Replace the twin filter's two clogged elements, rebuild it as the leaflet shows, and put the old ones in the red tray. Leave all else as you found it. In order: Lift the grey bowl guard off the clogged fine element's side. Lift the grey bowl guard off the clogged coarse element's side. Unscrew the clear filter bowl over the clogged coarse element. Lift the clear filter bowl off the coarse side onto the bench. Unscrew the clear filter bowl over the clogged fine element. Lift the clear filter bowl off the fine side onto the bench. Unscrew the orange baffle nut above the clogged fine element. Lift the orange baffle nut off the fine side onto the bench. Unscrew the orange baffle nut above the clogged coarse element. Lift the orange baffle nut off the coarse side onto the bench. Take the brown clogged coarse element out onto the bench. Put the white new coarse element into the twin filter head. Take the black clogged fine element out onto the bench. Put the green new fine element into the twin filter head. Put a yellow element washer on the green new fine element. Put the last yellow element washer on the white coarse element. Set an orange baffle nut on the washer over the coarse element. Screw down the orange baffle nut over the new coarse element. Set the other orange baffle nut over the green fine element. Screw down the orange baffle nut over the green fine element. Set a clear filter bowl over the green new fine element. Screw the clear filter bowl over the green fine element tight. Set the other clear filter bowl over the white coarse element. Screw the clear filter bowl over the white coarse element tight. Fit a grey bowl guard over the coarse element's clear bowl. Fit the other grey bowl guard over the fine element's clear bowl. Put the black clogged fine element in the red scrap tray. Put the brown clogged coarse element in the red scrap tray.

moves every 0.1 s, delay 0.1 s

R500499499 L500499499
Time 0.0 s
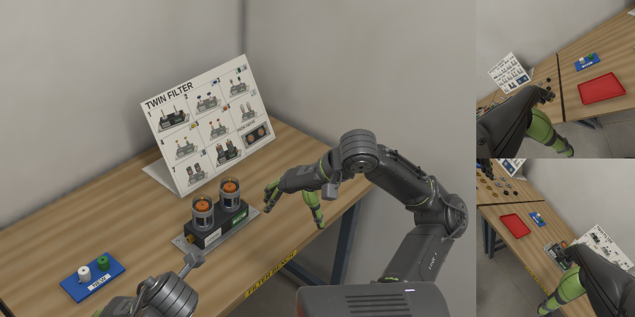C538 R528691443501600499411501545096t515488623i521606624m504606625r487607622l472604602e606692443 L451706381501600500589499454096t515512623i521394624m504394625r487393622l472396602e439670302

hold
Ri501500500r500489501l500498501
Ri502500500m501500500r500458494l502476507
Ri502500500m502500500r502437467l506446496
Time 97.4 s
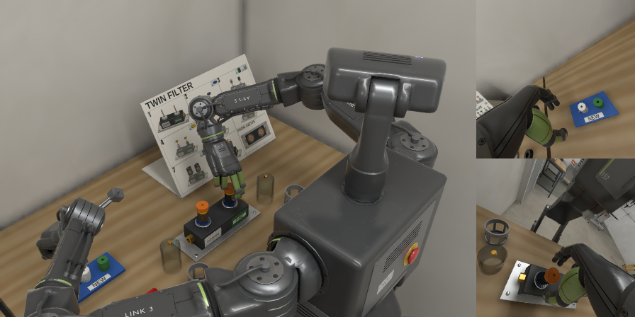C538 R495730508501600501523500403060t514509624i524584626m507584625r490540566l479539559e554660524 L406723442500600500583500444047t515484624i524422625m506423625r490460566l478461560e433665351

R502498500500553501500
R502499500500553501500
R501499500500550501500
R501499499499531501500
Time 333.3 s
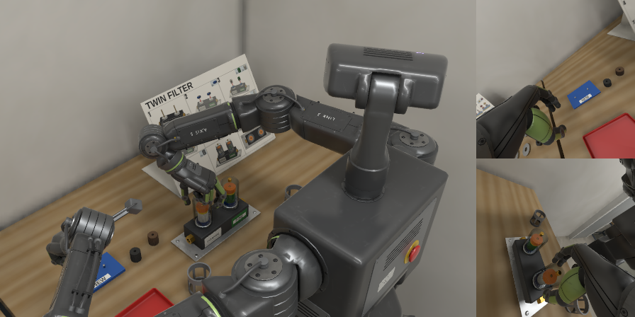C538 R477726490500600499597500523057t515511624i524583626m506582625r490541565l478539559e523662500 L420710425500600500571500430035t515478624i524428625m507428626r490460566l479461560e442662331

R501499500501448501500
R501498500500447501500
R502499500500447500500
R502499501501447500500
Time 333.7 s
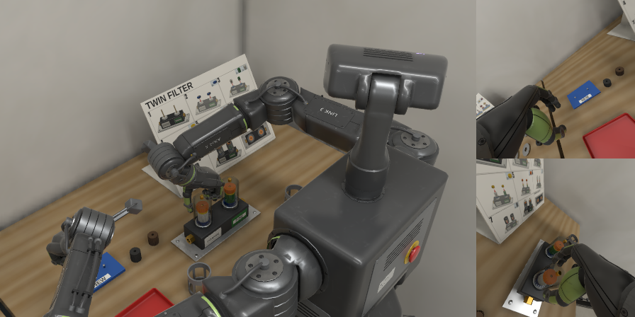C538 R477726490500600500552500585057t515511624i524583626m506582625r490540566l478539559e526656504 L420710425500600500571500430035t515478624i524428625m507428626r490460566l479461560e442662331

R502499500500448500500
R502499500500448500500
R502499500500448500500
R501498500500447500500
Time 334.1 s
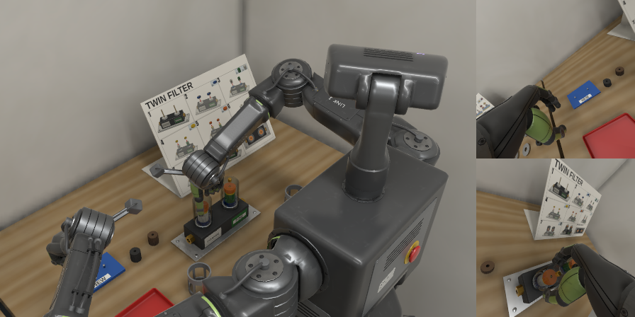C538 R478726491500600500476500597057t515511624i524583626m506582625r490540566l478539559e536648512 L420710425500600500571500430035t515478624i524428625m507428626r490460566l479461560e442662331

R501499500500447500500
R502499500500448500500
R502499500500447501500
R502499500500448501500
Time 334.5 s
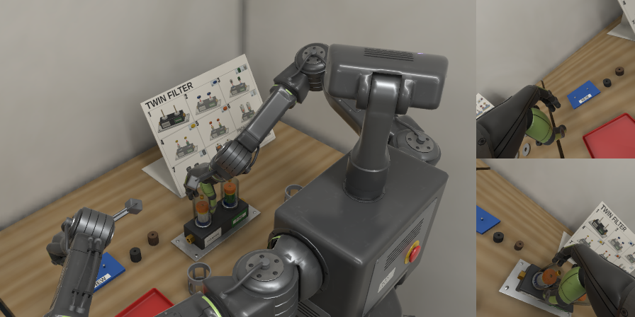C538 R478726490501600500420500560057t515511624i524583626m506582625r490540566l478539559e551645521 L420710425500600500571500430035t515478624i524428625m507428626r490460566l479461560e442662331

R501499501500450500500
R501499501499453500500e520485504
R500498501499468501500
R500497501499487501500
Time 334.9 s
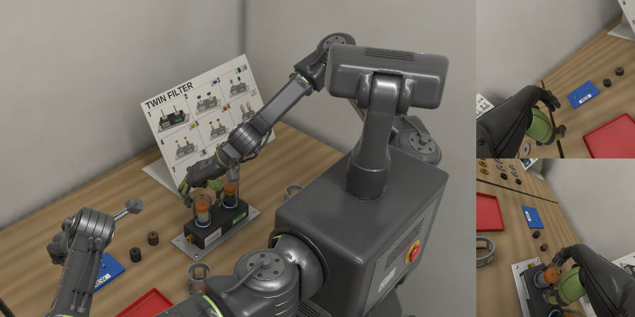C538 R478726490500600501400500498057t515511624i524583626m506582625r490540566l478539559e561640524 L420710425500600500571500430035t515478624i524428625m507428626r490460566l479461560e442662331

R500499501
hold
Rt500502500i500498500m500498500
Rt500505500i500495500m500495500
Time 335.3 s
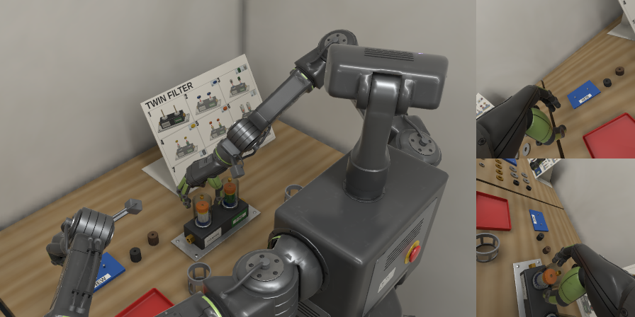C538 R478726490501600500400501497055t515512625i524581626m506581625r490540566l478539559e561639524 L420710425500600500571500430035t515478624i524428625m507428626r490460566l479461560e442662331

hold
Rt500504500i500495500m500495500
Rt500504500i500495500m500495500
Rt500504500
R502499500t500501500i500498500m500499500
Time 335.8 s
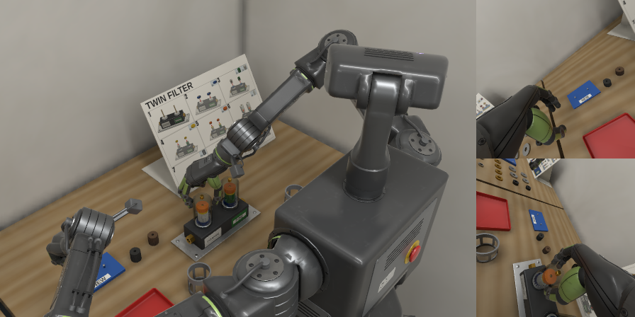C538 R478726491500600500400500498044t515517625i524576626m506576625r490540565l479539559e561639524 L420710425500600500571500430035t515478624i524428625m507428626r490460566l479461560e442662331

Rt501510499i499495499m500496499r500500499l501500499
Rt501518496i499491498m500492497r500500497l501500497
Rt502522495i499489498m499490497
Rt502520496r500500497l501500497
R502499499500514500500t502520496i499487498m500489498r500500497
R502499499500533500500t502519496l500500498
